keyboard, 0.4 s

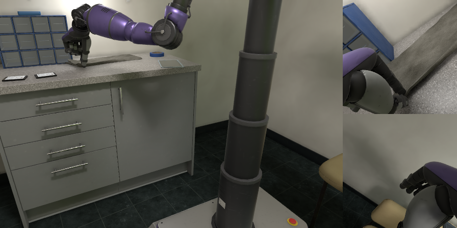R 842 -97 1246, 0 100 0, 89 0 46, 168, tips 26 -18 216, 37 182 218, 7 183 219, -22 184 213, -49 181 180. L -531 287 1475, -9 99 11, 58 14 -80, 0, tips 25 -73 216, 28 -102 223, 11 -79 110, -18 -76 98, -39 -73 89. Camera 1231, 0 39 92, 100 0 0

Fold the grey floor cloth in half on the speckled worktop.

L> d3 f1 s4
